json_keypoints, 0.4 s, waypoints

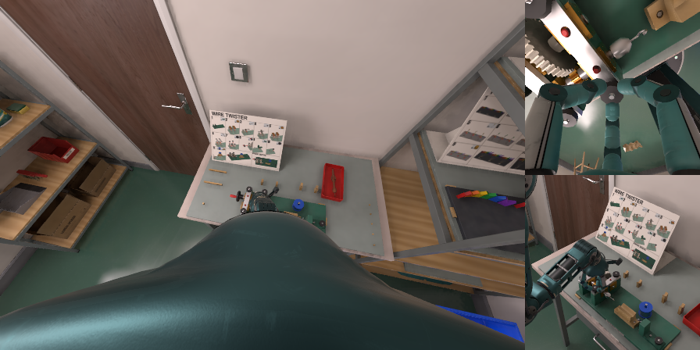R 348 28 123, 0 0 -100, -95 -31 0, 21, tips 0 -17 150, 14 8 151, -20 12 152. Base. Camera 98 3 919, 50 3 -87, 7 -100 0
{"arm": {"points": [348.0, 28.0, 243.4, 367.3, 34.4, 123.4, 328.6, 21.6, 123.5], "thumb": [0.0, -16.9, 150.5], "index": [13.8, 8.0, 150.9], "middle": [-20.0, 11.6, 152.2]}, "base": [0.0, 0.0, 0.000]}

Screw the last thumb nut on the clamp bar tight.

{"arm": {"points": [345.5, 29.7, 244.4, 366.9, 35.4, 124.5, 324.6, 24.1, 124.4], "thumb": [0.0, 9.5, 134.1], "index": [-18.7, -9.5, 123.4], "middle": [18.5, -10.4, 122.2]}}
